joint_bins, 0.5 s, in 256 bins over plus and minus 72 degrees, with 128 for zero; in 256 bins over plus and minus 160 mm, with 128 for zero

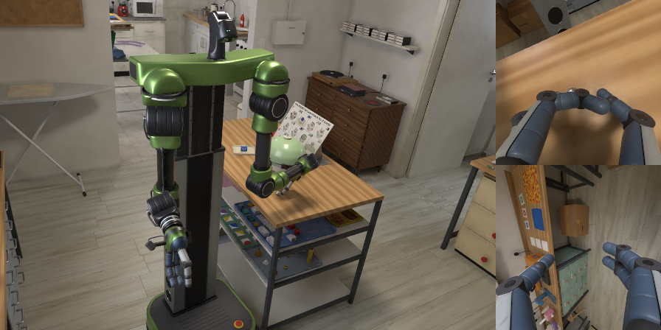R joints 26 -11 141 25 -55 155, 499 -360 268, 62 -12 -78, -79 0 -62, 72, tips 0 -45 146, 12 44 147, -12 44 147. L joints 98 -5 103 -44 -98 -153, -66 471 24, -18 -60 -78, -83 52 -20, 24, tips 0 37 146, 12 21 103, -12 -31 147. Torso joints 658. Base. Camera 1252 -738 1093, -71 53 -47, 56 82 9

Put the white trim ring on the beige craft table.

128 128 128 128 128 128 146 128 128 128 128 128 128 128 128 128 127 130 138 126 118 120 44 128 114 128 128 128 128 128 128 128 128 128 128 128
